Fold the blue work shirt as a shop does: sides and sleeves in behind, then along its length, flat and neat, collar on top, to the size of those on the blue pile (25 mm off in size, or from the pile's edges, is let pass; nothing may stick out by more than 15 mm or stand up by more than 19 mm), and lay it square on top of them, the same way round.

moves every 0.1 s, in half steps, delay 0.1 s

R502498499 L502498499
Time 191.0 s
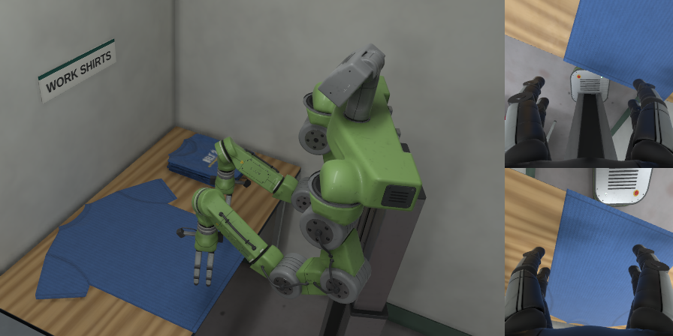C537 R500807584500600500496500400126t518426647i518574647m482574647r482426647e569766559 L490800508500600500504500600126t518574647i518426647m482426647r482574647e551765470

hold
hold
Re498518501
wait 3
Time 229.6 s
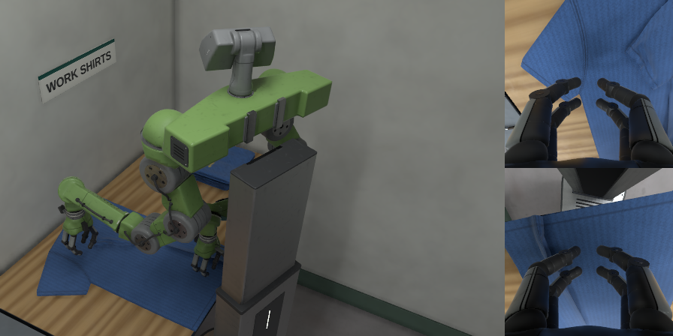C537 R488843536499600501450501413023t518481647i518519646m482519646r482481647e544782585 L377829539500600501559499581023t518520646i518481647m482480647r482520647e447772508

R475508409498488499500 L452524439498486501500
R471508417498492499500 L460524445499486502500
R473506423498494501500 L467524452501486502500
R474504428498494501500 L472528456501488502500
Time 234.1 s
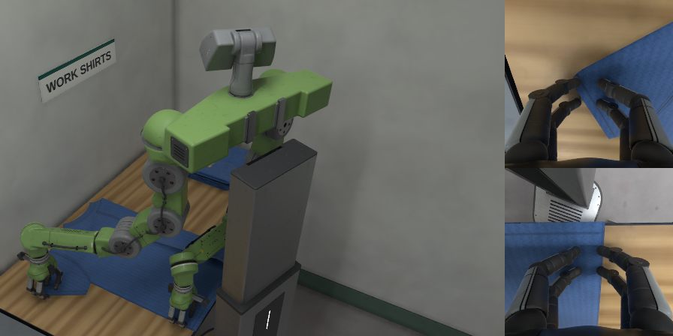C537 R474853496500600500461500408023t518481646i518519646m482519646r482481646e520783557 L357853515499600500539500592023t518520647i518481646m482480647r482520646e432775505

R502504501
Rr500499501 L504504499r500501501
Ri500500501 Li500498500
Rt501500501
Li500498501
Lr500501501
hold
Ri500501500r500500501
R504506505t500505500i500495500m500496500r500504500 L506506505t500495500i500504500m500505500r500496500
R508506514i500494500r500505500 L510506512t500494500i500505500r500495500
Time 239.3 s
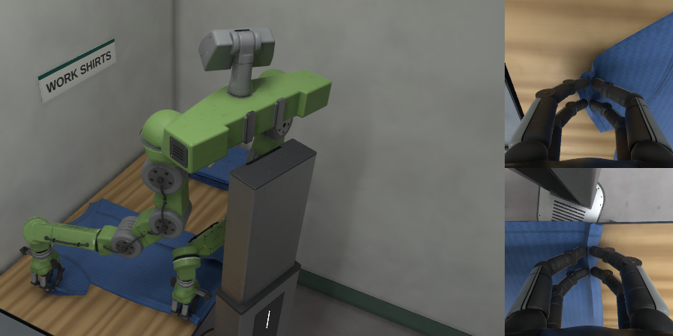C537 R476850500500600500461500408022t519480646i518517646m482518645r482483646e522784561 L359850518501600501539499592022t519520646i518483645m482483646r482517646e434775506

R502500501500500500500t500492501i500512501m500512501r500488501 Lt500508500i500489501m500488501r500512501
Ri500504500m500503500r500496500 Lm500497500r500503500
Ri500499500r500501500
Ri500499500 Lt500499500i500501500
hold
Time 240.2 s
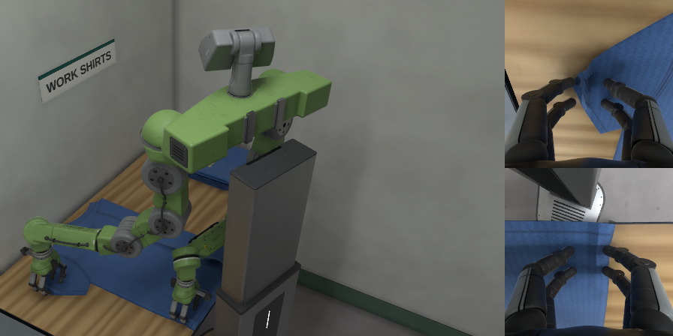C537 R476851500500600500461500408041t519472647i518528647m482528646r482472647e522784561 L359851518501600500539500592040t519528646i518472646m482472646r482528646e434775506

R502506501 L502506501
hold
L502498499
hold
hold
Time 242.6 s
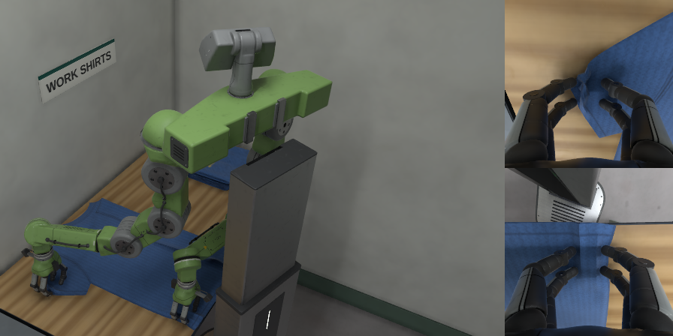C537 R476853501500600500461500408032t518476646i518524647m482523647r482476646e523784562 L360853520500600500539499592031t518522647i518476646m482475646r482523646e434775506

Rt500514496i500480493m500479493r500519494 L502504501498500501500t500487495i500518494m500518494r500483494
R503506503502500499500t500523490i500467485m500467484r500531485 L502504501t500479491i500530487m500530487r500471487
Rt500519492i500473488m500472487r500527488 Lt500482492i500526489m500526489r500475489
R502500499t500509497i500488496m500487495r500514495 Lt500493498i500510497m500510497r500490497
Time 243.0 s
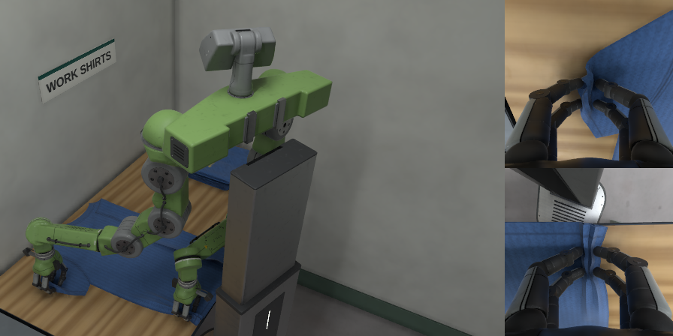C537 R477853502500600501461501408003t518489643i518508641m482508642r482490642e523784562 L360854520500600500539500592001t518509642i518492641m482491641r482508641e434775506

Rt500503500i500496500m500494499r500506499 Lt500498501i500502501m500502501r500497501
Rt500504500i500495500m500493499r500507499 Lm500503500
R504502505t500513495i500483492m500481491r500519492 L506500505t500489496i500514494m500515494r500485494
R508504512t500516493i500478489m500477488r500523489 L507504510t500486494i500518491m500519491r500481491
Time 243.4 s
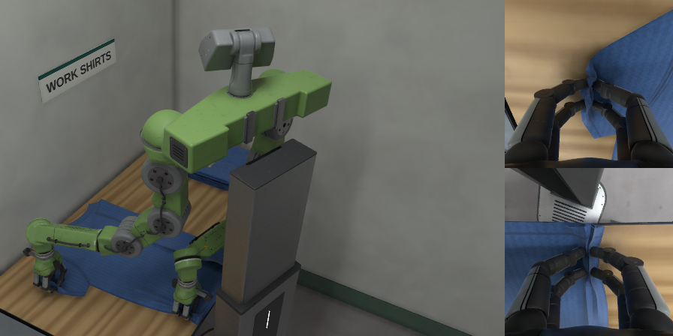C537 R477853501500600501461501408004t518489644i518509643m482509643r482489643e523784563 L360853520500600500539500592002t518509644i518492643m482490643r482508643e434775506

R508506512t500515493i500480490m500479489r500521490 L505504511t500489495i500515493m500516493r500484493
Rt500512495i500484493m500483492r500517492 L506506507t500492497i500512495m500513495r500488495
R504506505t500509497i500488495m500486495r500514495 Lt500494498i500508497m500509497r500492497
Rt500507497i500490496m500489496r500511496 L504506501t500497499i500505499m500506498r500495498
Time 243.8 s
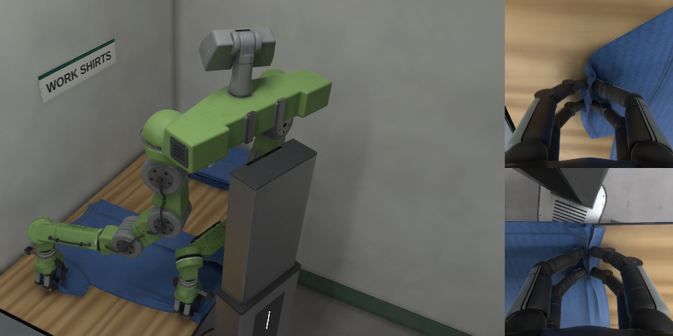C537 R477853503500600500461500408003t518490644i518509643m482509644r482490644e524784564 L360853522500600500539501592001t518508644i518491643m482491644r482507643e435775507

Rt500505498i500492497m500491497r500509497 Lt500498500i500503500m500504499r500497499
Rt500504499i500495499m500494498r500506498 Lt500500501i500501501m500501501r500500501
Rt500501500i500498500m500497499r500503499 Lt500501501i500499501m500499501r500502501
Rt500502500i500497500m500496499r500504499 Li500501500m500501500r500500501
Rt500511495i500485493m500484493r500516493 Lt500492497i500514494m500513494r500488495
Rt500521489i500471483m500470483r500529483 Lt500482491i500527485m500527485r500474485
Rt500526484i500464475m500463475r500536475 Lt500475485i500536476m500536476r500466476
Lr500466476
Rt500526484i500465476r500536476
Li500536476
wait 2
R504506505 L504498501
R504502505 L505488503
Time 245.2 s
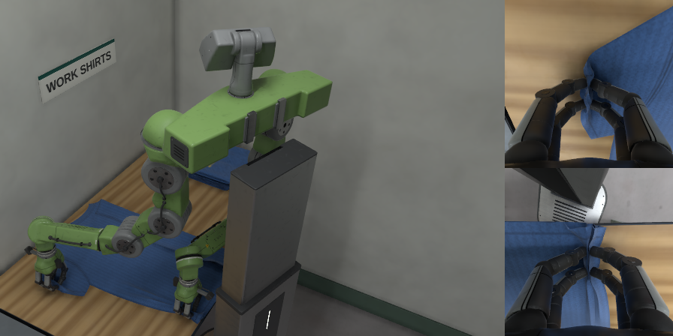C537 R477853503500600500461500408002t518491645i518508644m482508644r482491644e524785564 L361853522500600500539500592000t518507644i518491644m482491644r482507643e435776507

R504500505 L506478505
R504496505 L507472508
R506492505 L505466511
R506492505 L508466512
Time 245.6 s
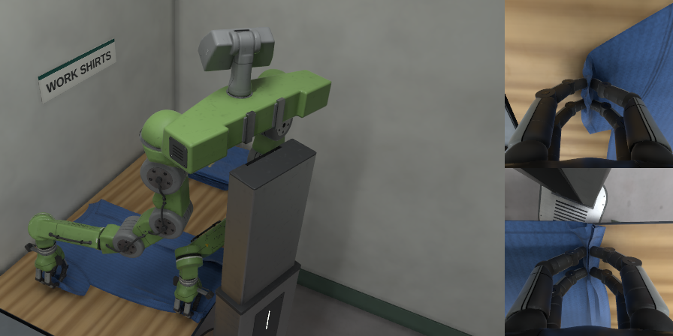C537 R477852504500600501461501408002t518491645i518508644m482508644r482491644e525785564 L361849523500600500539500592000t518507644i518491644m482491644r482507643e436775507

R506490507 L508464514
R504488507 L510462518
R504488507 L511462524
R505490509 L512460528
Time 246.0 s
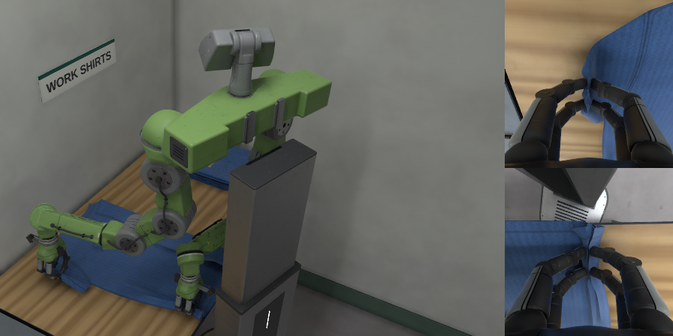C537 R478850505500600500461500408002t518491645i518508644m482508644r482491644e526784566 L363841527500600500539500592000t518507644i518491644m482491644r482507643e438774508

R507490510 L516460531
R507488510 L517460537
R508488512 L518462540
R509490516 L520464546
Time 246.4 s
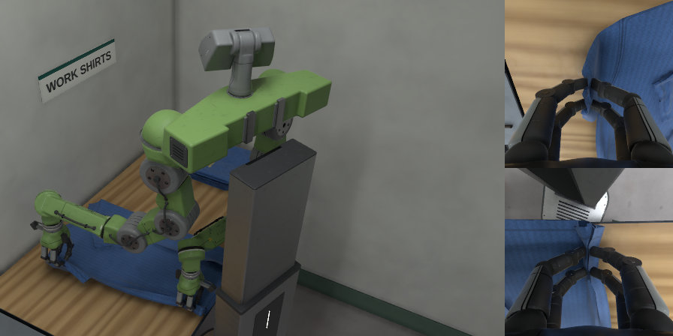C537 R479847507500600500461500408002t518491645i518508644m482508644r482491644e527784568 L366832534500600500539501592000t518507644i518491644m482491644r482507643e439772510

R509490516 L521466550
R510490518 L524470553
R510492520 L527474556
R510494520 L529478560
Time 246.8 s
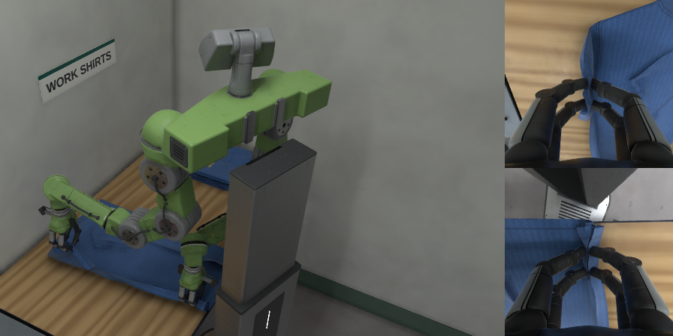C537 R481845511500600500461500408002t518491645i518508644m482508644r482491644e530784571 L370825545500600499539501592000t518507644i518491644m482491644r482507643e440770513

R512494519 L529482562
R512496519 L529488562
R511498522 L530496564
R511500522 L528500565
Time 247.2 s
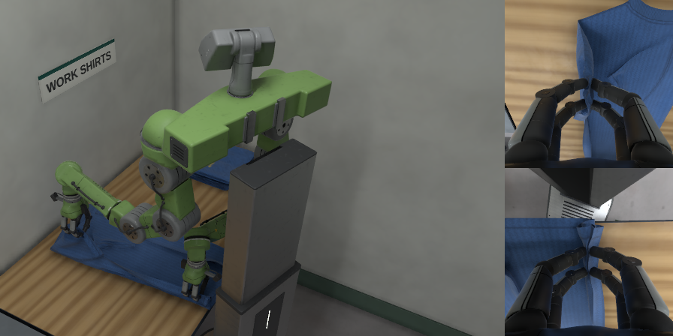C537 R483844516500600500461500408002t518491645i518508644m482508644r482491644e533784575 L376822559500600499539501592000t518507644i518491644m482491644r482507643e440769518

R510500520 L527506563
R510502520 L527510561
R510504518 L527516556
R512506517 L526520553
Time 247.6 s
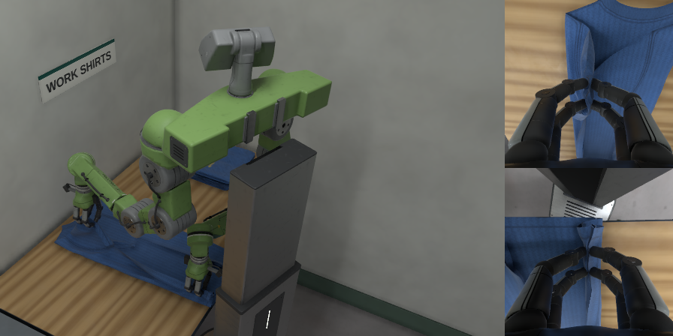C537 R484844520500600500461500408002t518491645i518508644m482508644r482491644e536784578 L382824573500600499539501592000t518507644i518491644m482491644r482507643e439769523

R511506516500498500500 L523524549502500499500
R508506514 L520526546
R508508512 L518528540
R508508512 L519530534
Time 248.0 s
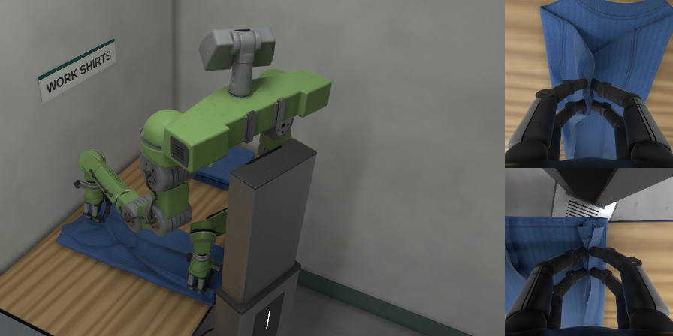C537 R486846524500600500461500408002t518491645i518508644m482508644r482491644e538784581 L387830584501600499539501592000t518507644i518491644m482491644r482507643e438770529

R505508511 L516532531
R504508507 L514532527
R504506507 L511532524
R504506505 L510532518
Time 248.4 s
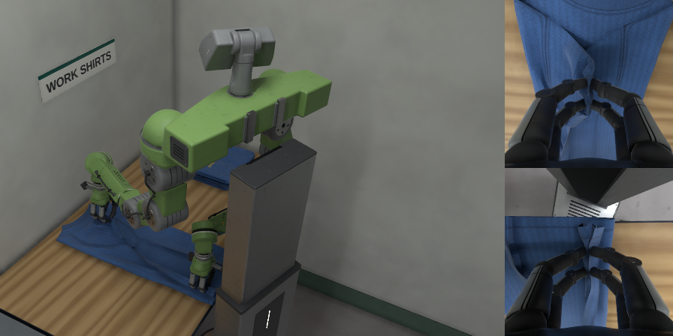C537 R487848526500600500461500408002t518491645i518508644m482508644r482491644e540784582 L390838591501600499539501592000t518507644i518491644m482491644r482507643e438770532

R504508505 L508528514
R505508503 L507526510
R505506503 L505524509
R502506501 L506524507
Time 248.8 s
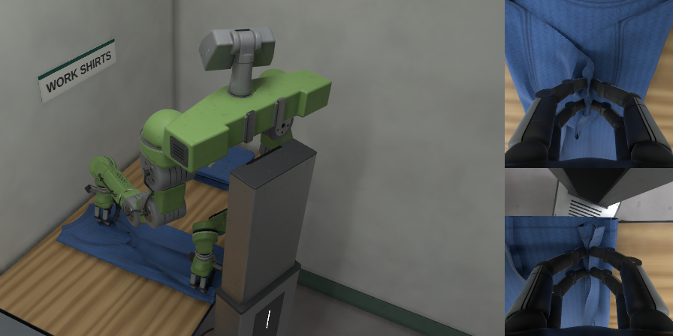C537 R488849527500600500461500408002t518491645i518508644m482508644r482491644e541784583 L391844594501600499539501592000t518507644i518491644m482491644r482507643e437771535

R502506501 L504520505
R502504499 L503516503
R502502499 L502508501
hold
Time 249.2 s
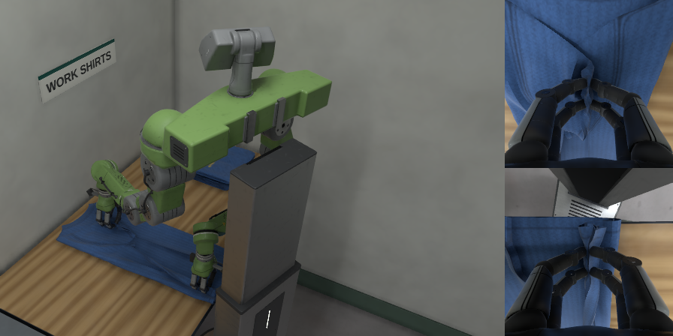C537 R488850528500600500461500408002t518491645i518508644m482508644r482491644e541784583 L392849596500600499539501592000t518507644i518491644m482491644r482507643e437771536

hold
hold
hold
R502502499 L502502499r500466477
R502502501t500519489i500473484m500472483r500528483 L502504501t500482490i500528483m500527484r500474484
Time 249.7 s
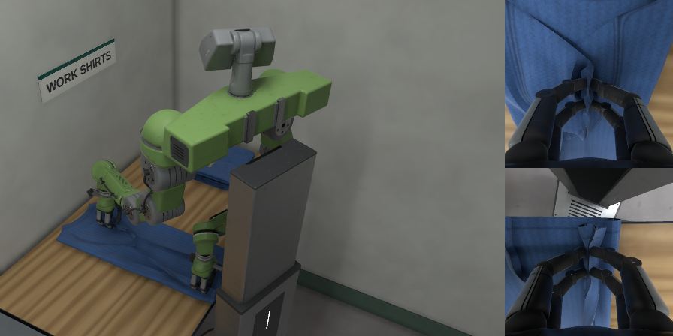C537 R488851528500600500461500408002t518491645i518508644m482508644r482491644e541784583 L392849596500600500539500592000t518507644i518491644m482491644r482507643e437771536

R502502501t500504497i500492496m500492496r500509496 L502504501502500501500t500498498i500509496m500508496r500494497
R503502503t500492501i500509502m500509502r500492502 L504504501t500511502i500492502m500492502r500510503
R504502505t500489502i500512503m500512502r500489502 L506502505t500513503i500489503m500488503r500514503
R504502507t500489502i500514503m500513502r500488502 L505500509t500514503i500486503m500487503r500515503
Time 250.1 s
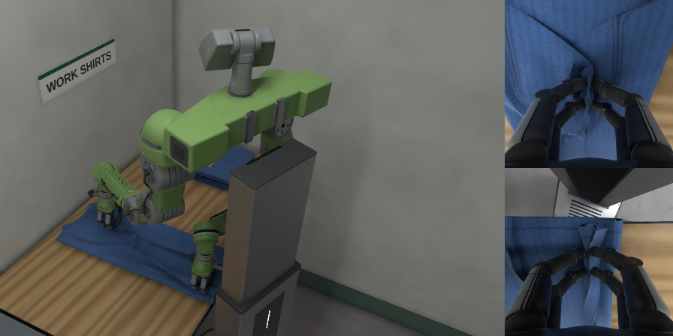C537 R488851529500600500461500408013t518484645i518513645m482513645r482486645e542783584 L392850597500600501539500592012t518515646i518487645m482487645r482513645e437771536

R505500509t500494501m500511502 L505498511t500506501i500492501m500492501r500508501
R505500511t500499500i500504500m500508501r500498500 L508498512t500501500i500497500m500498500r500502500
R506500513i500501500m500505501 L508498512
R508500514500502500500r500501500 L506498513i500501500r500499500
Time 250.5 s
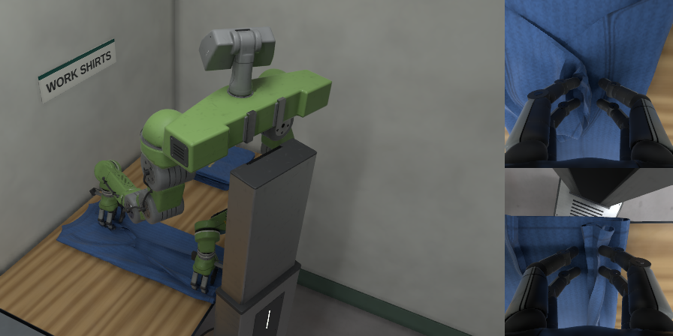C537 R489851531500600500462500408027t518479646i518522646m482524647r482479646e544783585 L394850600500600500539500592025t518520647i518479647m482479646r482521646e437771538

R508500512t500501500i500499500m500500501 L507498515
R508500512i500498500m500498500 L508498514
R508502514m500497500 L509500516
R509502516m500496499 L509500516
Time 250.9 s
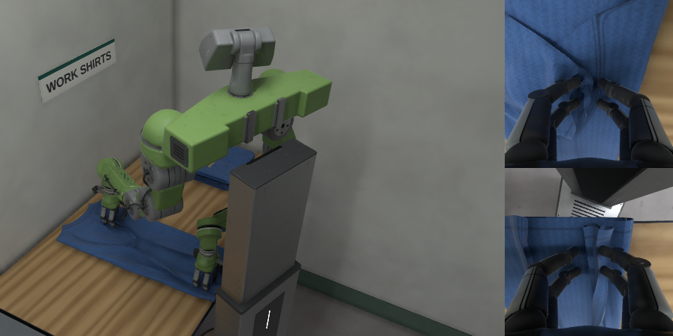C537 R491851534500600500461500408025t518480646i518521647m482524647r482480646e546782587 L395850603500600500539500592024t518520647i518480647m482480646r482520646e437769540

R507500517m500496499 L507496517
R507500515i500499500m500496499 L508498514
R508500514m500496499 L509498516
R508500514 L509498516
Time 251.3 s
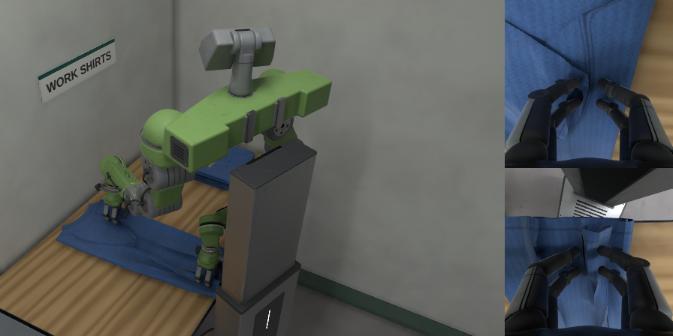C537 R492851538500600500461500408024t518480646i518520646m482521647r482480646e549781589 L397850607500600500539500592024t518520647i518480647m482480646r482520646e436768543

R508500514 L508498514
R508500512m500498500 L508498514
R508500512 L507500515
R506500513 L507498515
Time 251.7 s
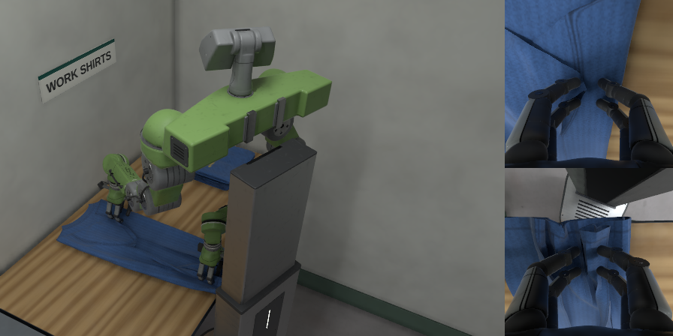C537 R494851541500600500461500408024t518480646i518520646m482519646r482480646e552780591 L398850611500600500539500592024t518520647i518480647m482480646r482520646e436766546

R506500513 L507498510
R505500511 L505498511
R507500508 L505498511
R507498508m500500501 L507496510
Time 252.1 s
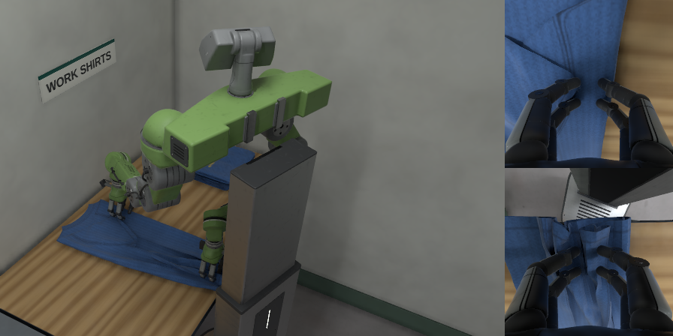C537 R495851544500600500461500408024t518480646i518520646m482519646r482480646e555779592 L399850614500600500539500592024t518520647i518480647m482480646r482520646e436764549

R505488511i500500501m500500501 L507486508
R506474513 L507470504
R505454511m500500499 L513452500
R507444508i500500499 L514442498
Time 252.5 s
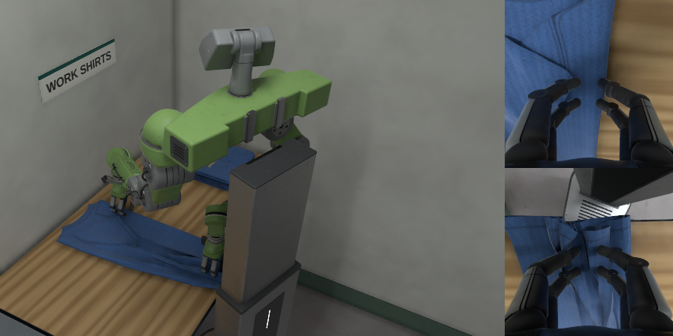C537 R496845547500600500461500408024t518480646i518520647m482519647r482480646e558778593 L401844615500600501539499592024t518520647i518480647m482480646r482520646e438765548

R503462503i500500499 L510460497
Rm500501500 L503486497
hold
R499500498
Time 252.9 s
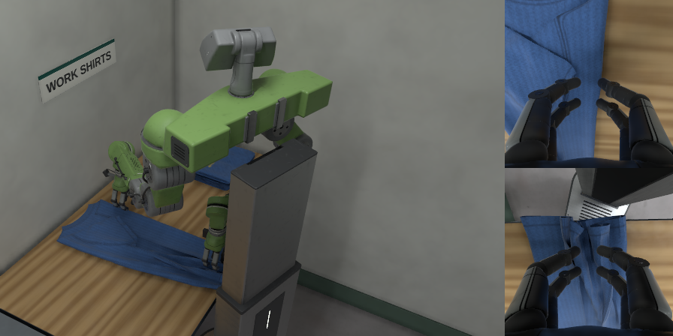C537 R496840548500600500461500408024t518480646i518520646m482520646r482480646e559777593 L402839615500600501539500592024t518520647i518480647m482480646r482520646e439765547

hold
hold
L501498496
R501498496
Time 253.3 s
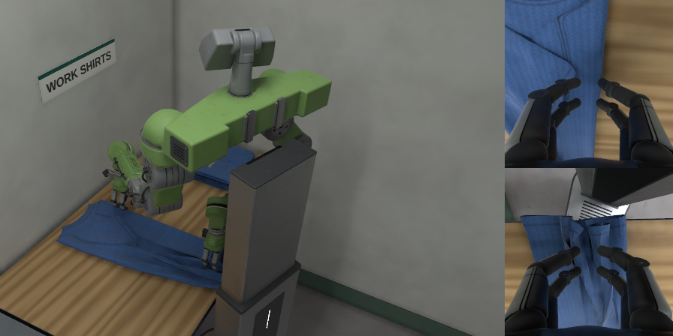C537 R496840548500600500461500408024t518480646i518520646m482520646r482480646e558777593 L402839615500600501539500592024t518520647i518480647m482480646r482520646e438765547

hold
hold
hold
R501500498 B498499501
B492497504
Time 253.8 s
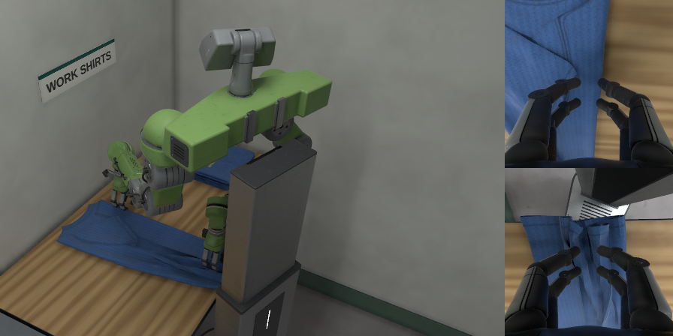C537 R496840547500600500461500408024t518480646i518520646m482520646r482480646e558777593 L402839615500600500539500592024t518520647i518480647m482480646r482520646e439765547

B484494508
B475491512
B467488516
B460486520
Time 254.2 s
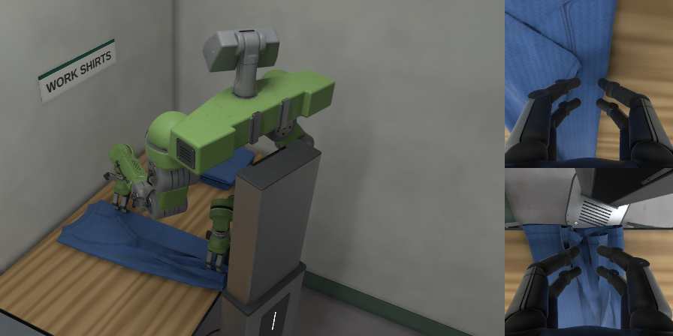C537 R503840544501600500463500407024t518480646i518520646m482520646r482480646e566777591 L407839608500600500536500593024t518520647i518480647m482480646r482520646e448765539

L505496496 B454483523
B448480525
B443478528
B440477530
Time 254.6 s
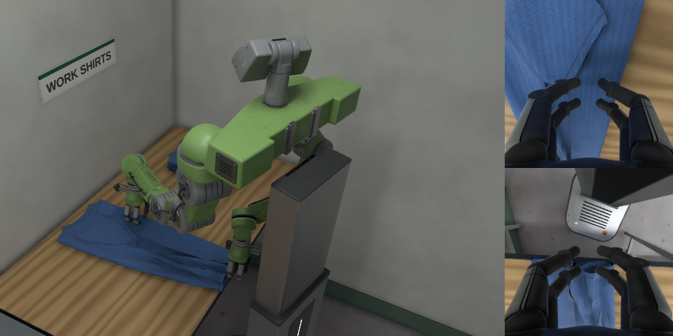C537 R523840534500600500470500405024t518480646i518520646m482520646r482480646e583777585 L423839591500600501529499596024t518520647i518480647m482480646r482520646e469765526

B438476531
R502500499 B436476532
B436476532
B437476532
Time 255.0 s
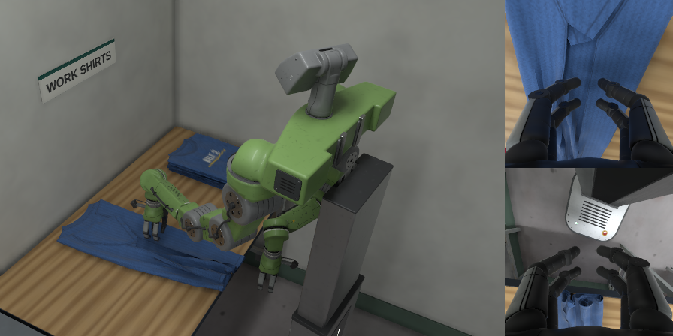C537 R550840524500600500480500402024t518480646i518520646m482520646r482480646e604777581 L444839572500600501520500598024t518520647i518480647m482480646r482520646e497765511

B440476531
B443478529
B447480526
B451482524
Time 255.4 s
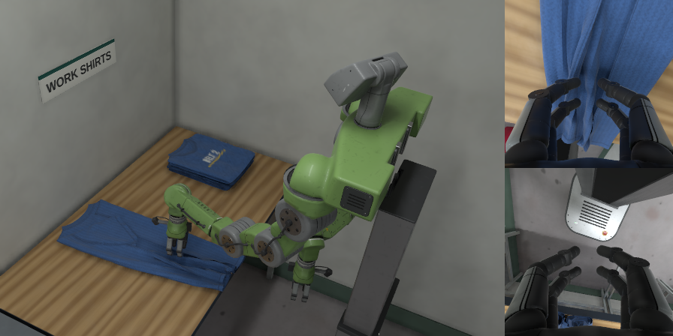C537 R576840518500600500489500401024t518480646i518520646m482520646r482480646e624777579 L467839555499600500511500599024t518520647i518480647m482480646r482520646e523765500

B457484521
B465487518
B473490514
B481493510
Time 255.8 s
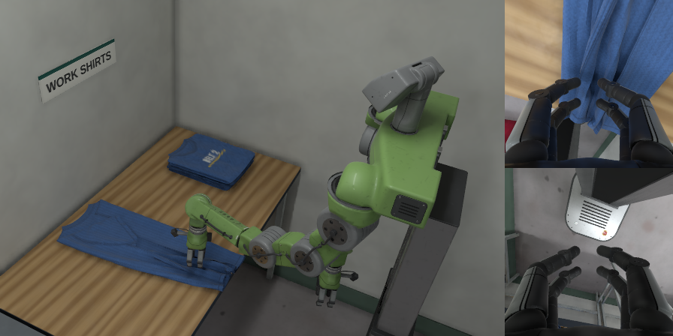C537 R594840515500600500495500400024t518480646i518520646m482520646r482480646e637777579 L483838545499600500504500600024t518520647i518480647m482480646r482520646e541765494

B489496505
hold
hold
hold
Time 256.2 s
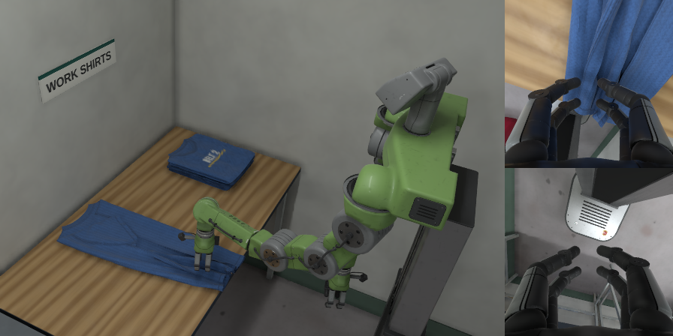C537 R598840514500600500496500400024t518480646i518520646m482520646r482480646e639777579 L486839543499600500503500600024t518520647i518480647m482480646r482520646e544765493

hold
hold
hold
hold
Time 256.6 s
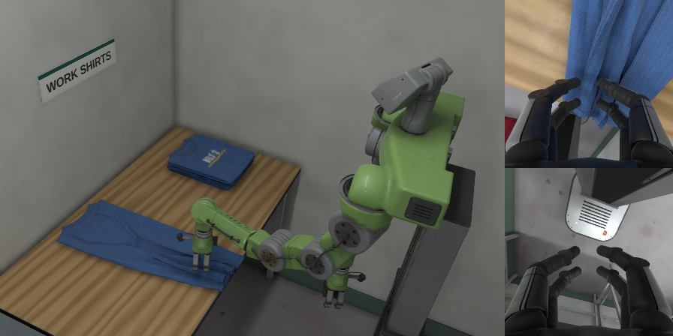C537 R597840514500600500496500400024t518480646i518520646m482520646r482480646e639777579 L485839543500600500503500600024t518520647i518480647m482480646r482520646e544765493

hold
L499500498
hold
R497498503t500504500i500496500m500496500r500504500 Lt500495500i500504500m500504500r500496500
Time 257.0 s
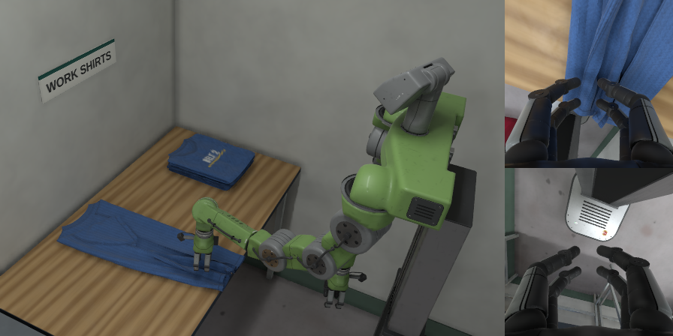C537 R598840514500600500496500400024t518480646i518520646m482520646r482480646e639777579 L486839543500600500503500600024t518520647i518480647m482480646r482520646e544765493

R487496512500502500500m500495500 L503498497500502500500t500494500i500505500r500495500
R477494521t500505500i500496500r500505500 L505500494500504500500m500504500
R470494526501504502500t500504500i500495500m500495500r500505500 L505500494500504500500t500495500i500505500m500504500r500495500
R463494530501506502500t500504500m500496500r500505500 L505502494500504500500i500505500m500504500r500495500
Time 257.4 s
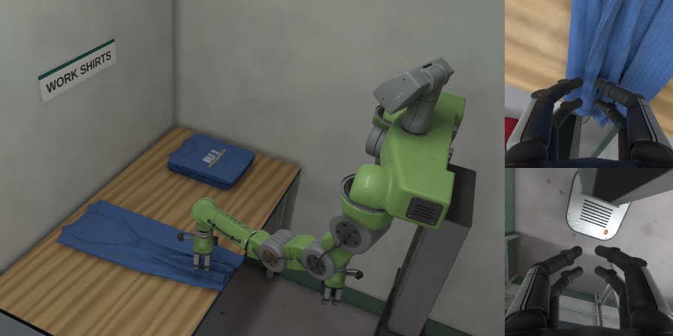C537 R594839518501600500495500400016t518485646i518516646m482515647r482484646e644776576 L486839543500600500505500600014t518514647i518485647m482484646r482516646e544765492

R457492536t500501500i500498500m500498500r500502500 L504502493500506500500m500504500
R452492542502506499500t500509497i500487495m500487495r500513495 L503502491500506500500t500496498i500505498m500505498r500495498
R446494543502506501500t500501500i500499500m500499500r500501500 L504502493500506500500t500499500i500501500m500502500r500499500
R440494545502506501500t500507497i500490496m500489496r500511496 L504502493500508500500
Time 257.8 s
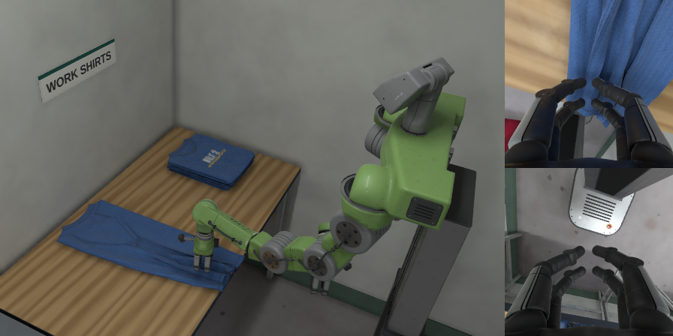C537 R584838527501600499490499400002t518491645i518508645m482508645r482491645e649777566 L487840541500600500509500600004t518510646i518490646m482488646r482510646e545766492

R437494548502508501500t500497501i500504502m500504502r500496502 L506502492500508500500
R435494549502508501500 L505502490500508500500t500501500
R431496550502508501500t500497502m500505502 L505502490500510500500
R428496551501508502500 L505504490500508500500
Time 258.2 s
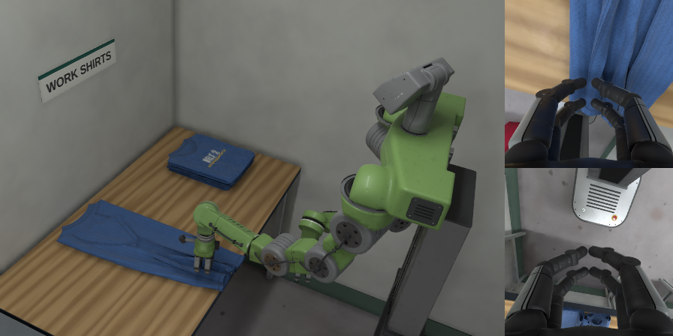C537 R569837537501600499485500401004t518489646i518510646m482509646r482490646e642779555 L487841540500600500515500599006t518511647i518489647m482488646r482511647e546767490

R425496550502508501500i500501501 L507504489500508500500
R423496548502508501500 L507502489500510500500
R422498546502508501500 L505502490500510500500
R422498546502508501500 L507504489500508500500
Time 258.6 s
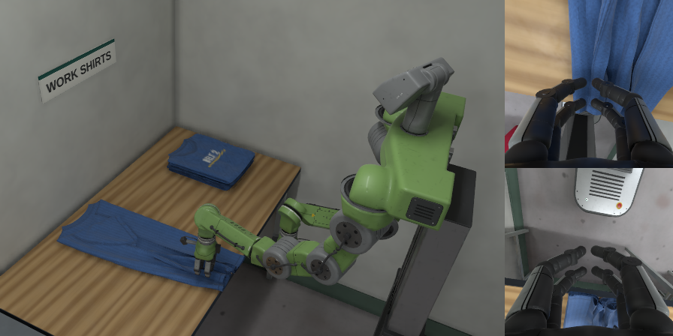C537 R553837549500600499479499402007t518489647i518511647m482511647r482489646e627782550 L488841538500600500523500597006t518511646i518489647m482488646r482511647e548768488

R423496544502508501500 L508504491500508500500
R427498541501508502500 L506502492500508500500
R427502536501510502500 L505502490500508500500
R429508536502510501500 L505502490500508500500
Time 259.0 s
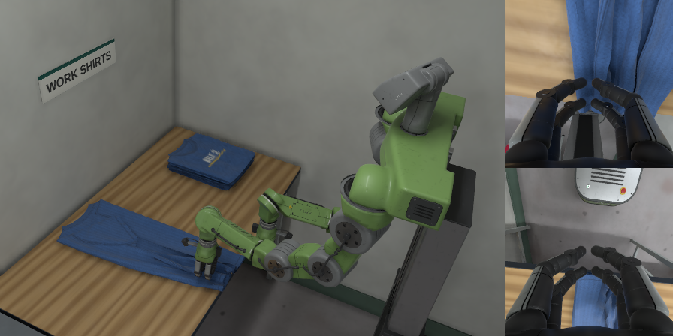C537 R535837559500600499473499404007t518489647i518511647m482511647r482489646e610781551 L490843536500600500529500596006t518511646i518489647m482488646r482511647e549769487

R433510535502508501500 L506502492500508500500
R438512531501508502500 L506502492500508500500
R444514527501508502500 L506502492500506500500
R449514524501508502500 L506502492500506500500
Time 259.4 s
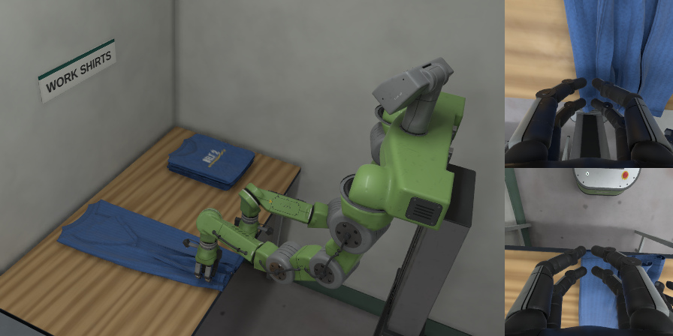C537 R521840566501600500466500406007t518489647i518511647m482511647r482489646e595779554 L490843534500600500534500594006t518511646i518489647m482488646r482511647e550770486

R454514520501506502500 L505502494500506500500
R459512517501504502500 L505502494500504500500
R467510514501504502500 L505500494500504500500
R476508509501504502500
